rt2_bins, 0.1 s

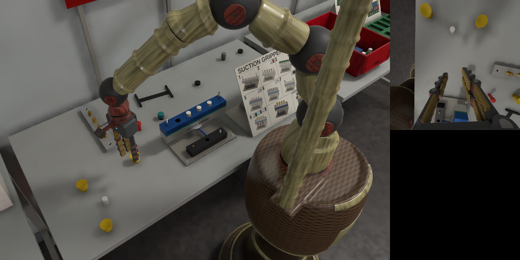R 470 398 147, 0 -2 -100, 100 8 0, 39. Base. Camera -210 732 1018, 50 -47 -72, -69 -72 -1

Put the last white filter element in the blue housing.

0 127 145 120 128 127 131 179 128 128 128
